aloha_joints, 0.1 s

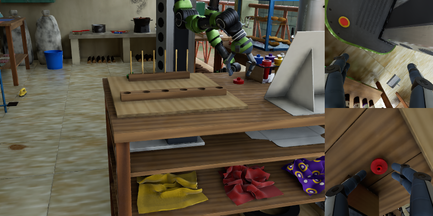R joints 11 31 69 28 -71 134, 700 -287 848, 0 0 -100, -83 -55 0, 56, tips 0 -37 145, 12 36 147, -12 36 147. L joints 21 -19 60 0 -105 0, 37 205 525, -38 -14 -91, -86 -31 41, 126, tips 0 75 145, 12 -74 147, -12 -74 146. Torso joints 608. Base. Camera 1647 -1392 1179, -76 55 -33, 59 81 1
[0.360, -0.335, 1.051, -0.008, -1.831, -0.006, 1.00, 0.000, 0.075, 0.145, 0.012, -0.074, 0.147, -0.012, -0.074, 0.146, 0.186, 0.541, 1.211, 0.492, -1.247, 2.333, 0.45, 0.000, -0.037, 0.145, 0.012, 0.036, 0.147, -0.012, 0.036, 0.147, 0.608, 0.000, 0.000, 0.000]

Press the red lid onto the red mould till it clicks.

[0.361, -0.334, 1.051, -0.009, -1.832, -0.008, 1.00, 0.000, 0.075, 0.145, 0.012, -0.074, 0.147, -0.012, -0.074, 0.146, 0.185, 0.543, 1.151, 0.506, -1.201, 2.297, 0.45, 0.000, -0.037, 0.145, 0.012, 0.037, 0.147, -0.012, 0.036, 0.147, 0.608, 0.000, 0.000, 0.000]
